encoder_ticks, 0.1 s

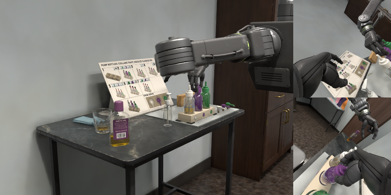R joints 100 43 -110 110 113 -43 -34, 441 -59 145, -1 0 -100, 2 100 -1, 26, tips 11 19 104, 21 56 105, 5 58 105, -8 35 48, -18 35 43. L joints 76 77 -89 134 10 -16 71, 473 140 222, 48 -43 -77, -57 52 -64, 25, tips 6 -21 104, 17 -79 105, 5 -37 53, -9 -36 47, -18 -35 42. Torso joints 653. Base. Camera -310 1153 397, 65 -73 -20, -75 -66 -1
3182,2541,801,3304,3334,1557,1658,26,11,19,104,21,56,105,5,58,105,-8,35,48,-18,35,43,2907,2925,1031,3572,2158,1863,2857,25,6,-21,104,17,-79,105,5,-37,53,-9,-36,47,-18,-35,42,653,0,0,2048

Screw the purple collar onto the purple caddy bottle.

3262,2557,694,3434,2928,1675,2310,11,14,31,102,20,51,104,5,53,104,-9,36,47,-18,35,43,2912,2922,1029,3570,2164,1863,2853,25,6,-21,104,17,-78,105,5,-37,53,-9,-35,47,-18,-35,42,652,0,0,2048
